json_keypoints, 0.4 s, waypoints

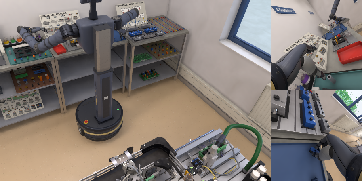R 412 -507 23, 0 0 -100, -56 -83 0, 3, tips 15 34 125, 15 61 126, 7 44 64, -10 41 57, -21 41 52. L 581 328 141, 15 -48 -86, -25 83 -50, 96, tips 15 12 123, 21 -106 124, 4 -106 125, -13 -107 122, -28 -104 102. Base. Camera -1597 701 1247, 61 -45 -65, -53 -84 8
{"right": {"points": [411.8, -506.7, 142.8, 418.3, -497.4, 22.8, 405.4, -516.3, 22.8], "thumb": [15.1, 34.5, 125.1], "index": [15.4, 60.6, 125.7], "middle": [6.6, 44.2, 64.3], "ring": [-9.6, 41.0, 57.0], "little": [-21.3, 40.7, 51.7]}, "left": {"points": [563.1, 385.8, 245.2, 566.1, 376.1, 112.3, 595.5, 280.2, 170.5], "thumb": [15.0, 12.0, 123.1], "index": [21.1, -105.7, 124.2], "middle": [4.0, -106.2, 125.3], "ring": [-12.5, -106.9, 121.5], "little": [-28.1, -104.4, 102.2]}, "base": [0.0, 0.0, 0.000]}

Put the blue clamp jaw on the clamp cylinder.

{"right": {"points": [416.9, -498.3, 192.8, 423.0, -490.2, 72.8, 411.5, -506.6, 72.8], "thumb": [16.1, 45.6, 122.1], "index": [17.5, 50.9, 122.6], "middle": [6.6, 44.7, 63.4], "ring": [-10.1, 42.2, 56.0], "little": [-21.1, 41.1, 51.3]}, "left": {"points": [563.0, 385.0, 247.0, 565.5, 376.3, 114.0, 596.3, 280.4, 171.4]}}
